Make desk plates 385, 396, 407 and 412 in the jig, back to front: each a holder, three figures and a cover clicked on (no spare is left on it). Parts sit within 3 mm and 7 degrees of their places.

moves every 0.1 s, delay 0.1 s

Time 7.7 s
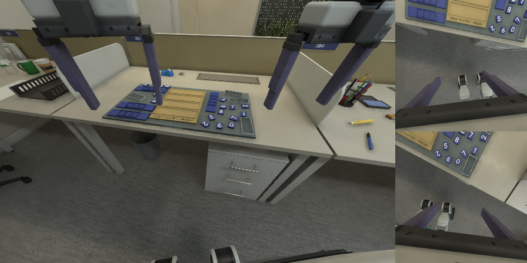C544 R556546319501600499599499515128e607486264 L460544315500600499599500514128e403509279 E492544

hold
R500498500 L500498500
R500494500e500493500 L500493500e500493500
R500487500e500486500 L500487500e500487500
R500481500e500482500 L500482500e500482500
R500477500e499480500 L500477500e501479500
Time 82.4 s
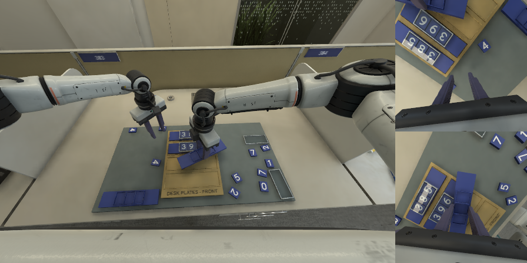C552 R500628319499600499539499408044e573538304 L447630346500600500429500429044e400540295 E500552

R477507487500525501500 L442502521500533500500
R488506492500514501500 L443504521500532500500
R495502497 L446505520500531501500
R499501499500501500500 L457510515501525501500
L470513511501518500500
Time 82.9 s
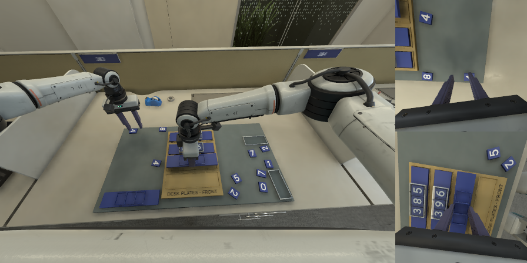C552 R492632314498600499507499400044e563542305 L416633358500600500402500481044e393543290 E500552

R500500500 L484511506500510500500
L496506502
L501503500501501501500
hold
hold
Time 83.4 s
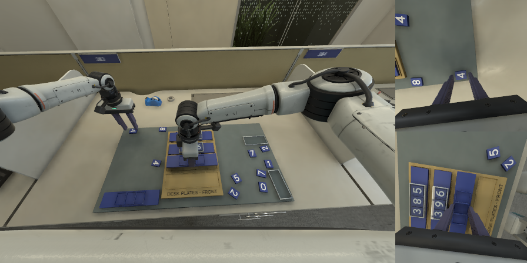C552 R492632314499600499507499400044e563542305 L410637360500600501400500494044e394546290 E500552

hold
R499505499 L500505500
R499510499 L500510501
R499512499 L500512501
R499511499 L500510501500499500500
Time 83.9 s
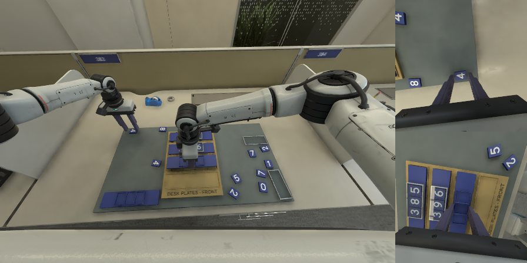C552 R491635313499600499507499400044e562543305 L410640360500600501400500494044e395547291 E500552

R499508499 L500507500
R500505500500501500514 L500503501500500500489
R500502500500500500506
L501501500
R500500500500500500500
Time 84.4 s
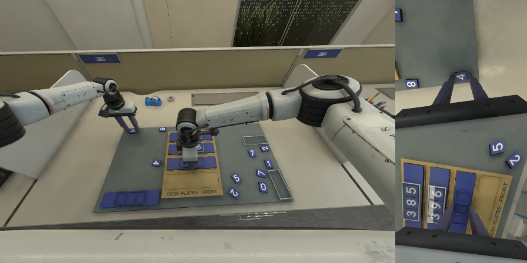C552 R491638313499600499507499400044e561546304 L410642361500600501400500493037e396549291 E500552

hold
hold
L500500499500500500496
R501498500 L500497499
R501495501 L500493500
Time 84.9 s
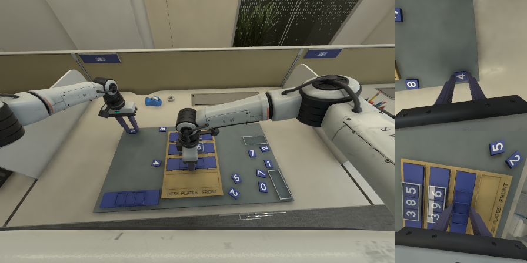C552 R491638313499600499506499400050e562546304 L410642360500600501400500494037e396549291 E500552

R502489501 L502483500500499500500
R506485499500500500494 L507475497500496500500
R518484493500501500500 L519475487500489500500
R531486487500502500500 L532480478500481500500
R542492484500503500504 L541488471499474500500
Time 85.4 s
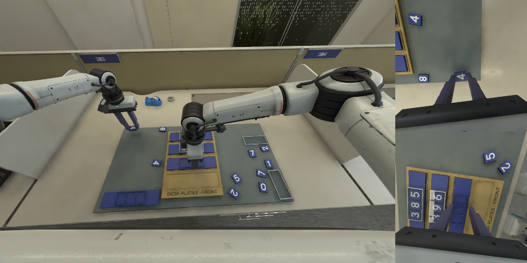C552 R497632311498600500505500400050e567542304 L416632356500600502402500481037e392544289 E500552

R549499481499503499500 L547494468499470499500
R551502481499503499500 L550498466499468499500e501493501
R551501482499504499500 L551499465499467500500e506494505
R552501482499504499500 L552498465499467500500e510495508
R552501481499503500500 L551498465499467500500
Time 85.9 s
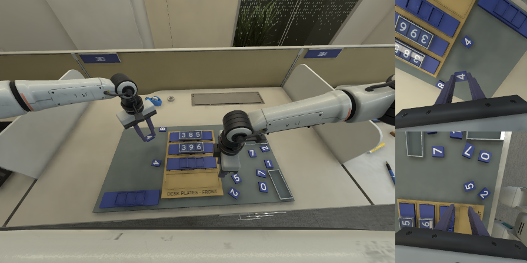C552 R524630302498600500499500400044e592537297 L443629338499600501428500430037e391538289 E500552

R554499483500503500500 L550498466499467499500
R555499485500503499500e546493459 L549501466500467499500
R554503484499503499500e542494455 L549503468500467500500
R549507484499503499500 L546505470499470500500
R532507489 L531504480499480499500
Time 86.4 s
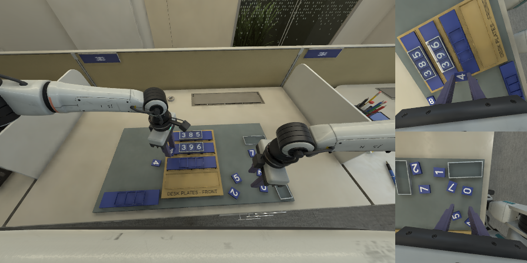C552 R554631292498600500493500400044e620536275 L471629319498600501482500402037e402539296 E500552

R515505495500501499500 L514503491500490499500
R506504498 L506503496500495499500
R506504498 L505503496500496500500
R507504498 L506502495500497500500
R506504499500501500500 L512502492e502529498
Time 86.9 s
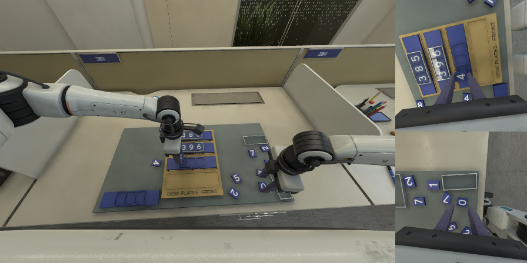C552 R561634290498600500491500400044e626537265 L479631314499600500499500400037e409541299 E500552

R505504499 L514502493500500499500e501566489
R505504498 L503503498500496500500e500580478
R504504498 L495504501500494501500e501554481
R502504499 L496505501e502522491
L500503501501499501500e502507497
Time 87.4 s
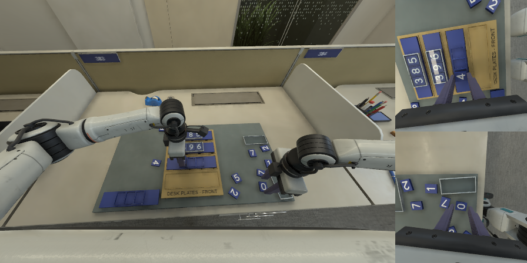C552 R564636289498600500491500400044e628538262 L482632312499600500505500400037e410567292 E500552

hold
hold
hold
R499504500 L500504500
R499509500 L500509499
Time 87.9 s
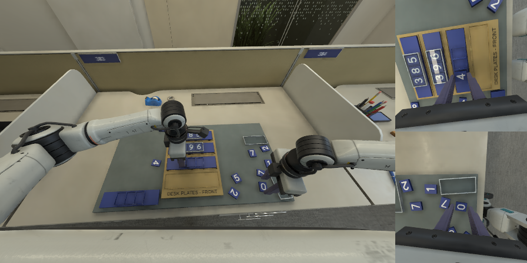C552 R564636289498600500491500400044e628538262 L482633312499600500505501400037e410569292 E500552

R500510500 L501511499
R500509500 L501509499
R500507500 L501507500
R500503501500500500490 L501505500500500500515
R500501501 L501505500500500500511
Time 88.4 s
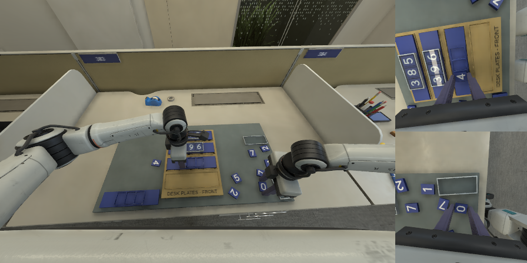C552 R564641289498600500491500400044e627540264 L482637312498600500505501400037e411571291 E500552

hold
hold
hold
hold
hold
R500497499500500500496 L500498500
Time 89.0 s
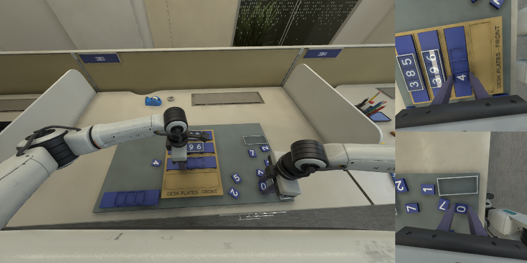C552 R564641289498600500491499400038e627540264 L482638311498600500505500400048e411572291 E500552

R500492499 L500496500
R500483500 L498491500500502500500
R501476500 L496487498500506500504
R502476500 L491487494500517500500
R501480502 L485489489500529500500
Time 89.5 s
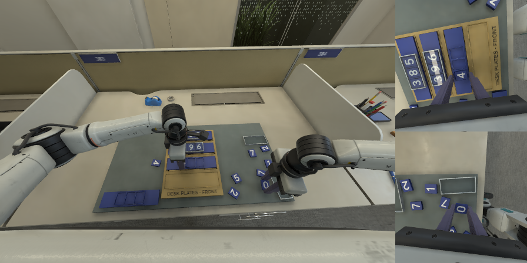C552 R564634289498600500491500400038e628538261 L481634311499600501501501400048e410570291 E500552

R498488502 L479494485500539500500
R493496502 L476498482499546500500
R481500506500499499500e487497526 L474500481499549500500
R468501511500498500500e476494541 L473500481500550500500
R457501515500497500500 L474500481499550500500
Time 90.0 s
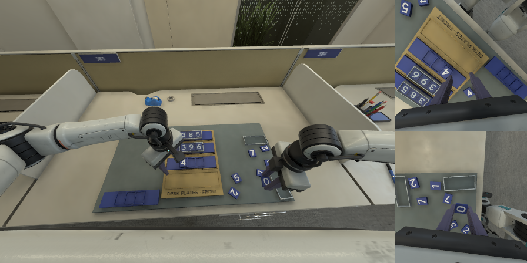C552 R560628291499600500491500400038e626536265 L469631303499600501432501427052e397564287 E500552

R450500517500497500500 L475499481499549500500
R449500516500497501500 L474500481500549500503
R450499516500497501500 L474501481500550500500
R449500517500497501500 L474502481499550501500
R448500517501497501500e452502529 L474502482499550501500e478486480
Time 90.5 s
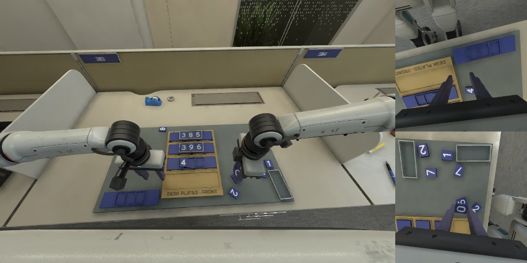C552 R534629299499600499497499400038e604536290 L454632294501600501401501513052e382557277 E500552

R447499517501496501500e451501524 L474501482500550500503e477484476
R446498517501496501500e450503519 L474500481500550500494
R447502516500497501500 L474502482499549500500
R450506516500497501500 L475506483499546500500
R460508514501497501500 L479509486500537500505
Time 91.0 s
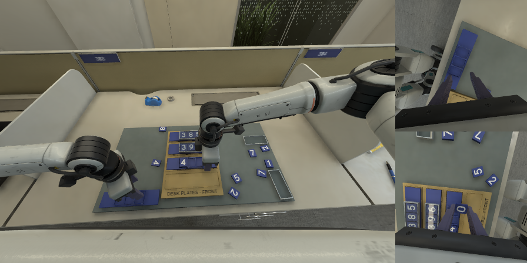C552 R504629308499600498503498400038e576538303 L441632284501600500454500589054e370550263 E500552

R472507511 L486510490500527500500
R486506507 L493507494500515500500
R495504503 L497504498
L500502499
L500501500499500501500
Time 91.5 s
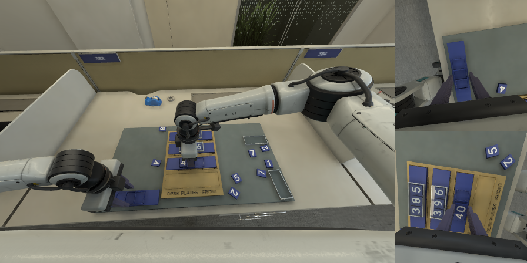C552 R491632313498600499506499400038e562542305 L434636279502600500495500600049e366548253 E500552

hold
L500500500500500500500
hold
hold
hold
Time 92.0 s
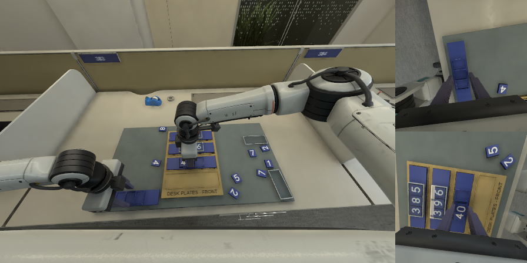C552 R491632313498600499506499400038e562542305 L434636279501600499495501600049e366548254 E500552

R501504501
R501508502500499500500
R500509501
R500508500
R500507500
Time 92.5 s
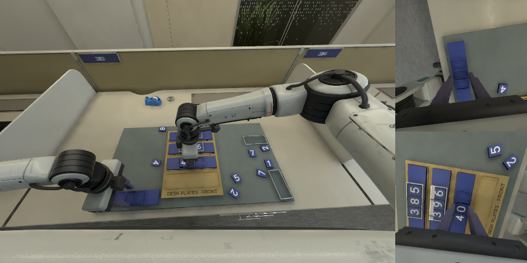C552 R491635313498600499507499400038e562543305 L435636279501600499495501600049e366548254 E500552

R501504501500500500514
R501502501500500500512
hold
hold
hold
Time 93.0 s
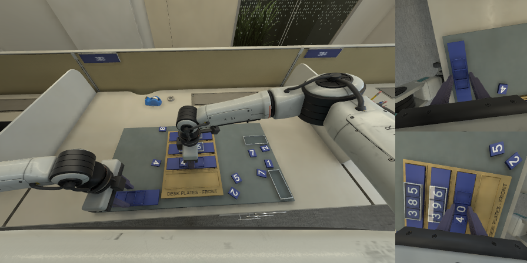C552 R491637314498600499507499400045e562545304 L434636279501600499495501600049e366548254 E500552

hold
hold
R500498500
R501495500
R503491500
R507488501500500499495
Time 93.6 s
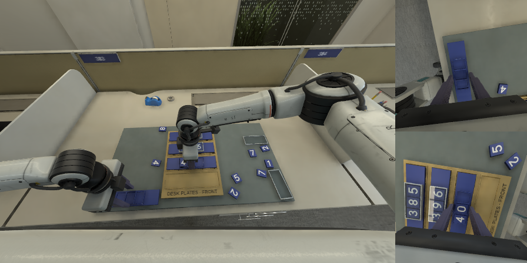C552 R491636314498600499507499400050e563544304 L435636279501600499495501600049e366548254 E500552

R520487504
R536489506500499500500
R551494508500499501506
R560500509499499500500
R563502511e552493482
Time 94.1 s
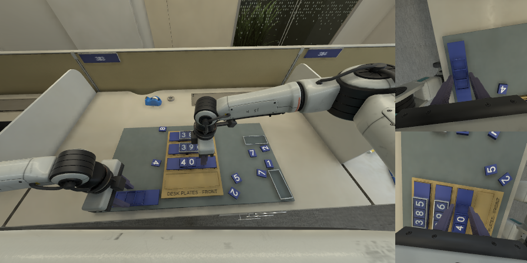C552 R503630316498600500508500400045e578540302 L435636279501600499495501600049e366548254 E500552

R563502513499499499500e546492480
R561500513500498499500
R560499511
R559502511500499499500
R557506510
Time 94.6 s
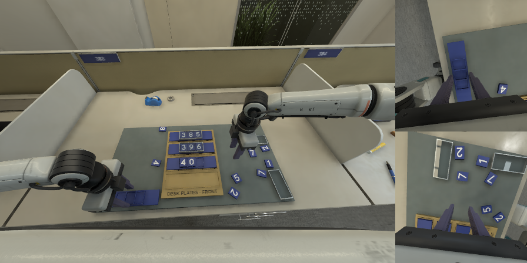C552 R541630323498600499510500401045e604537290 L435636279501600499495501600049e366548254 E500552

R546511509500499500500
R531512507500499500500
R516509505
R505505503
R501502501
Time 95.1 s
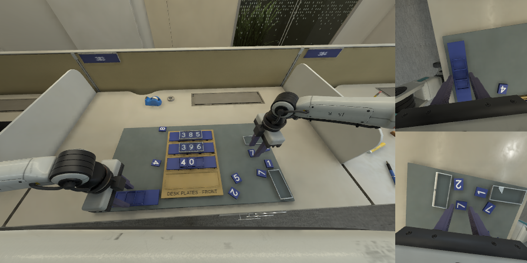C552 R562635327498600499512499401045e615539281 L434636279501600499495501600049e366548254 E500552

R500501500
hold
hold
R500504500
R500508499
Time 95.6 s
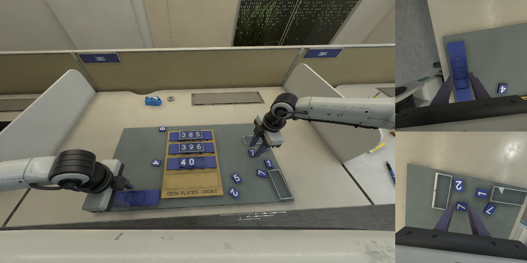C552 R563636327499600499512499401045e615539281 L435636279501600499495501600049e366548254 E500552

R500511499
R499510499
R500507500
R500503500500500500489
R500501500
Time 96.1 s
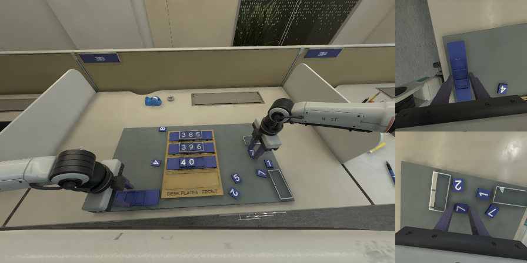C552 R563641327499600499512499401045e614541282 L435636279501600499495501600049e366548254 E500552

hold
hold
hold
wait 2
R500497500500500500496
R499492500e500492501
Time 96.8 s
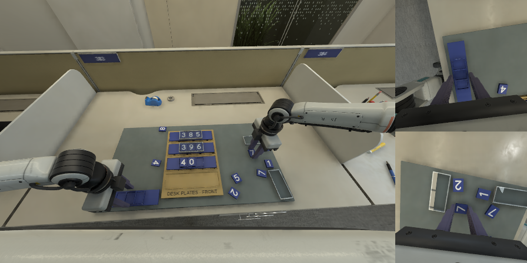C552 R562641327499600499512499401038e614541282 L435636279501600499495501600049e366548254 E500552

R497483501e500489501 Le500498501
R493477500
R482476496
R469480492
R458487489500501499500
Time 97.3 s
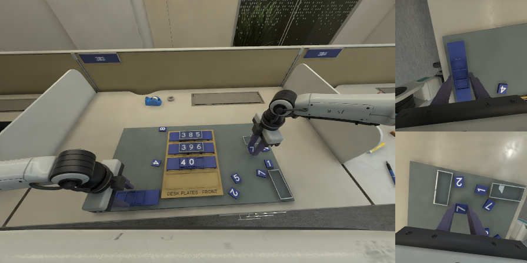C552 R558632326498600499511499401038e613537282 L434636279501600499495501600049e366548254 E500552

R451495488500502500500
R447499488
R446501488499501501500e464501524
R446502488500502500500
R446503489
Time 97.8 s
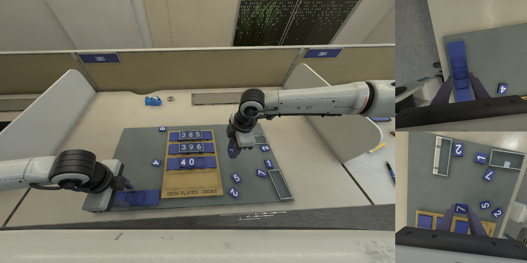C552 R534628321499600499510499400038e598536294 L434636279501600499495501600049e366548254 E500552

R447503490500501501500
R450503491500501501500
R459505492500501501500
R470506494
R484505497
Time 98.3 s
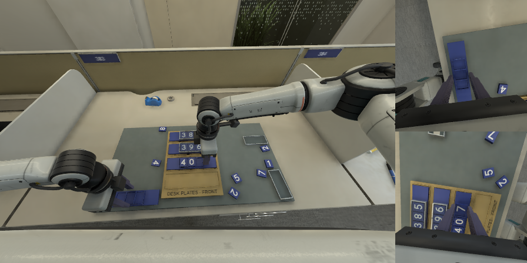C552 R504631314500600499507499400038e575540303 L435636279501600499495501600049e366548254 E500552

R495503499
hold
hold
hold
R500505500
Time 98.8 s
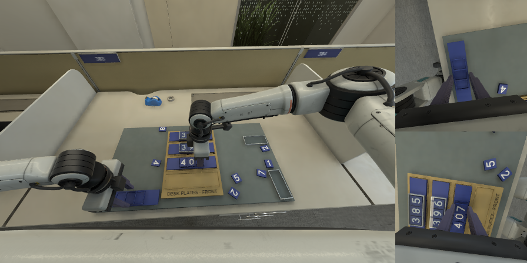C552 R500632313499600499507499400038e571541304 L435636279501600499495501600049e366548254 E500552

R501508500500501500500
R501509501
R501507501
R500506500
R500504501500500500515
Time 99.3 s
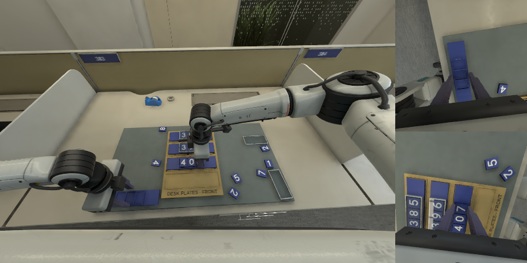C552 R500635314499600499506499400038e571543304 L434636279501600499495501600049e366548254 E500552

R500502501500500500512
hold
hold
hold
R500498499
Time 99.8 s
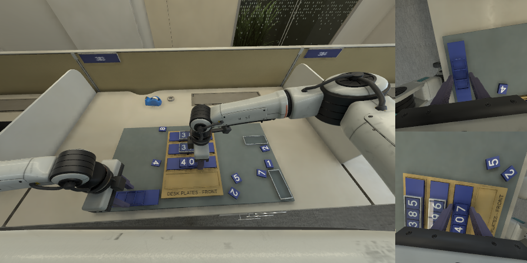C552 R500637314499600499506499400053e571544304 L434636279501600499495501600049e366548254 E500552

R500496499
R503492499500501500500
R508488498500504500506
R520488494500511500500e519487497
R534490491500518500500e531487493
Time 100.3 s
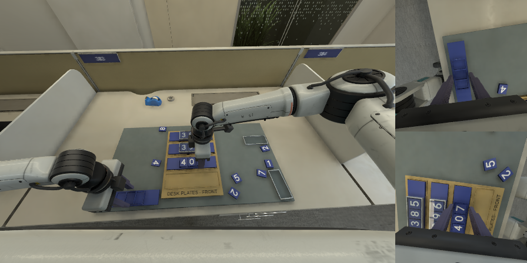C552 R502633313498600499503499400050e573542303 L435636279501600499495501600049e366548254 E500552

R547494487500525500500e544494486
R554498485500529500500e552495480
R556500483499531500500
R556500482499532499500
R559501483499532499500
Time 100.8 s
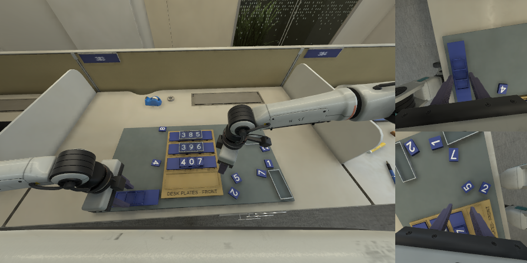C552 R527630306498600500457499410056e598537294 L434636279501600499495501600049e366548254 E500552

R561503484500531499500
R560502484500531499500
R558500484499531499500
R558502485499531500500e534498443
R557505486500530499500
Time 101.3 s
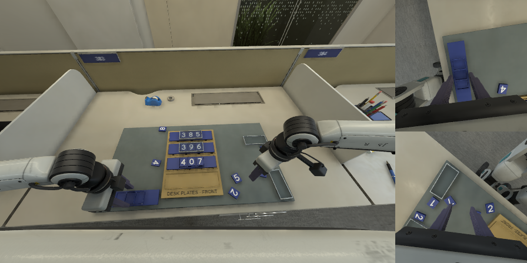C552 R560630297498600501413499451056e625538268 L435636279501600499495501600049e366547254 E500552

R545509488500523499500
R531512491499516499500
R516510496500509499500
R506506499
hold
